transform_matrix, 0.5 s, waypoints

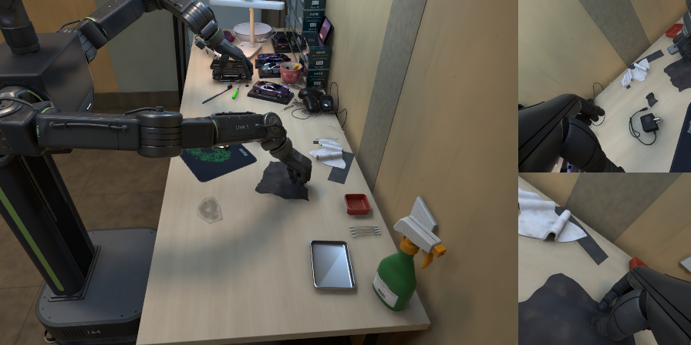R 710 -103 13, 0 0 -100, 95 -30 0, 4, tips 13 27 105, 13 51 106, 5 37 62, -9 34 55, -18 33 50. L 538 183 206, 0 0 -100, -100 0 0, 81, tips 13 10 103, 18 -89 104, 3 -90 105, -11 -90 102, -24 -88 86. Camera 538 -867 696, 6 76 -64, 100 -7 0
right matrix: 0.299 0.954 0.004 0.710 0.954 -0.299 0.005 -0.103 0.006 0.002 -1.000 0.013; gripper: 0.004; thumb: 0.013 0.027 0.105; index: 0.013 0.051 0.106; middle: 0.005 0.037 0.062; ring: -0.009 0.034 0.055; little: -0.018 0.033 0.050
left matrix: 0.000 -1.000 -0.002 0.538 -1.000 0.000 -0.001 0.183 0.001 0.002 -1.000 0.206; gripper: 0.081; thumb: 0.013 0.010 0.103; index: 0.018 -0.089 0.104; middle: 0.003 -0.090 0.105; ring: -0.011 -0.090 0.102; little: -0.024 -0.088 0.086

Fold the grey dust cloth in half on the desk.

right matrix: 0.299 0.954 0.011 0.707 0.954 -0.299 0.003 -0.102 0.007 0.009 -1.000 0.025; gripper: 0.000; thumb: 0.013 0.037 0.105; index: 0.015 0.038 0.104; middle: 0.005 0.037 0.063; little: -0.017 0.032 0.050
left matrix: 0.000 -1.000 -0.001 0.538 -1.000 0.000 0.001 0.183 -0.001 0.001 -1.000 0.205
